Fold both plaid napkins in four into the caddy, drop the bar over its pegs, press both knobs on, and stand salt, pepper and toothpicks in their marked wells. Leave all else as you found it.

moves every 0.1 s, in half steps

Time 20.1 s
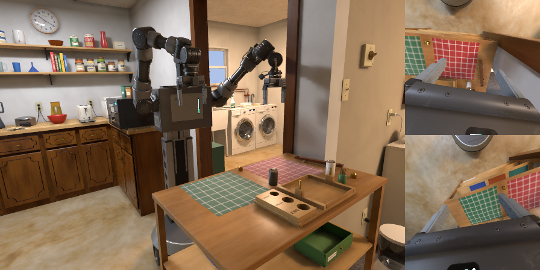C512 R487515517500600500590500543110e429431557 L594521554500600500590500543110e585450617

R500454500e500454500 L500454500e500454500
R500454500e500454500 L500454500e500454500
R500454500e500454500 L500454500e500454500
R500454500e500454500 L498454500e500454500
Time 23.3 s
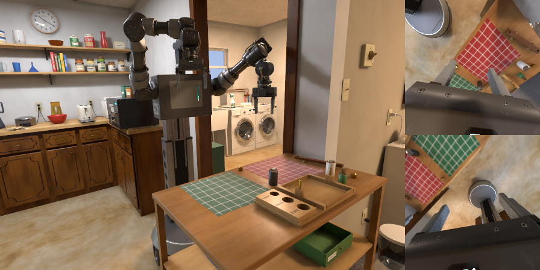C512 R487498517500600500400500504110e425424536 L576533537500600501585500447069e585446597

R500500502500602500500 L480530484498530500500e498522478
R500502502500586500494e502498500 L480532482500530500496
R502518500500564500500 L480532480500532500500e495526472
R504536498500548500485 L480532480500532500496e499530476
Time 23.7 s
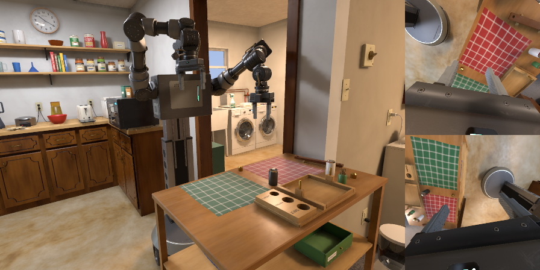C512 R487499517500600500421500561105e425424536 L572540534500600500572500430061e584451592

R506558499500536500500 L480532482500530500500
R510572499500534500488 L480532482500530500495
R510588501502534500500 L480532482500530500500
R512594499500536500488e517552456 L480530484500530500496
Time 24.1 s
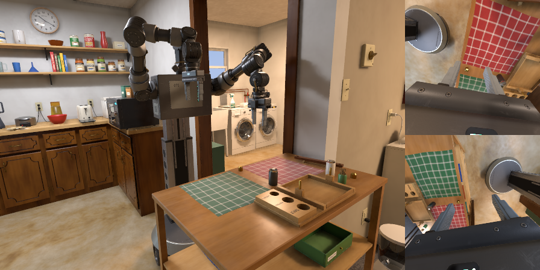C512 R489513517500600500438500579083e427433527 L568546530500600500555500417052e583455587

R512602501500536500500e522556457 L480530482500532500500
R512602501500534500488e526560459 L480530482500532500496
R514604501500534500500e526566459 L480532482498530500500
R514606499500534500488e528568461 L480532482498530500496e494530479
